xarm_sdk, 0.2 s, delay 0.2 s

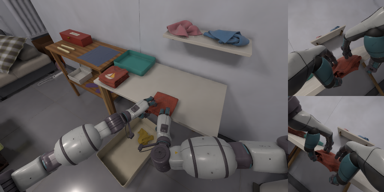R 607 -12 758, 68 0 -73, 73 -6 68, 69, tips 21 13 153, 30 103 155, 5 103 155. L 656 66 766, 54 -42 -73, -61 39 -68, 56, tips 21 -20 153, 30 -96 155, 6 -96 155. Base. Head 12 48. Camera 216 16 1381, 65 14 -74, 21 -98 0
right.set_servo_cartesian([607.4, -11.7, 758.2, 136.9, -2.2, 87.5])
right.set_gripper_position(494)
right.move_thumb(21.3, 13.2, 153.3)
right.move_index(29.9, 102.9, 154.8)
right.move_middle(5.3, 102.7, 154.6)
left.set_servo_cartesian([656.4, 66.1, 765.7, -136.9, -2.5, -125.0])
left.set_gripper_position(400)
left.move_thumb(21.1, -19.7, 153.0)
left.move_index(29.8, -96.0, 154.7)
left.move_middle(5.5, -96.1, 154.7)
base.move(0.0, 0.0, 0.0)
head.move(12.0, 48.0)

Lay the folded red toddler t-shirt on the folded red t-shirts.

right.set_servo_cartesian([606.5, -13.3, 758.3, 136.8, -2.2, 87.5])
right.set_gripper_position(496)
right.move_thumb(21.4, 12.9, 153.3)
right.move_index(29.9, 102.5, 154.8)
right.move_middle(5.4, 102.9, 154.7)
left.set_servo_cartesian([655.3, 59.9, 767.2, -136.8, -2.5, -125.1])
left.set_gripper_position(401)
left.move_thumb(21.2, -19.4, 153.0)
left.move_index(29.8, -95.8, 154.7)
left.move_middle(5.6, -96.2, 154.6)
